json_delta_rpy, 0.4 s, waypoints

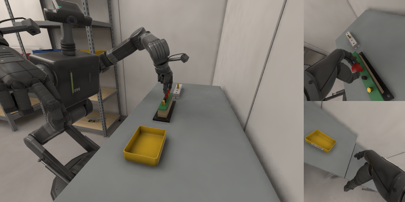R 425 -402 206, 0 0 -100, 100 0 0, 96, tips 15 -12 123, 23 106 124, 6 106 125, -10 40 66, -21 39 60. L 549 103 115, 0 -1 -100, 2 -100 1, 27, tips 15 -26 124, 24 -68 125, 5 -68 124, -10 -43 56, -22 -42 51. Base. Camera 726 -554 351, -33 85 -40, 93 36 0

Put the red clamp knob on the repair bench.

{"right": {"position": {"x": -0.5, "y": 0.4, "z": 0.9}, "thumb": {"thumb_x": -0.1, "thumb_y": 0.3, "thumb_z": 0.1}, "index": {"index_x": 0.1, "index_y": 0.1, "index_z": 0.0}, "middle": {"middle_x": -0.4, "middle_y": 0.0, "middle_z": 0.0}, "ring": {"ring_x": -0.1, "ring_y": 0.4, "ring_z": 0.6}, "little": {"little_x": 0.2, "little_y": 0.4, "little_z": -0.2}}, "left": {"position": {"x": -0.5, "y": 0.0, "z": 3.9}, "rotation": {"roll": 0.6, "pitch": -0.1, "yaw": 3.9}, "grip": 0.13, "thumb": {"thumb_x": 4.7, "thumb_y": -33.5, "thumb_z": -12.9}, "index": {"index_x": -2.6, "index_y": 17.3, "index_z": -5.1}, "middle": {"middle_x": 0.9, "middle_y": 14.8, "middle_z": -5.9}, "ring": {"ring_x": -0.5, "ring_y": 0.6, "ring_z": 0.4}, "little": {"little_x": 0.4, "little_y": 0.0, "little_z": 0.1}}}
